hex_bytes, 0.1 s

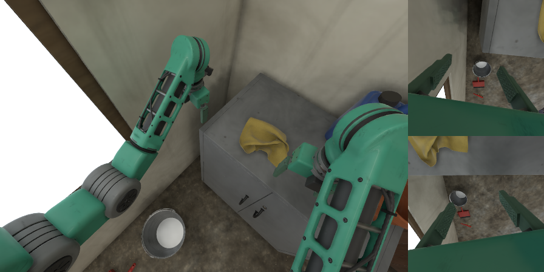R 236 466 110, 0 100 0, 88 0 -48, 94. L -34 552 395, 0 100 4, 61 3 -79, 99. Base. Head 43 63. Camera 1572, 0 89 46, 100 0 0

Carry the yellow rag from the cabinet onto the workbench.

8668028707FD7FA6653DA83A89281B83783490936C800800800800800
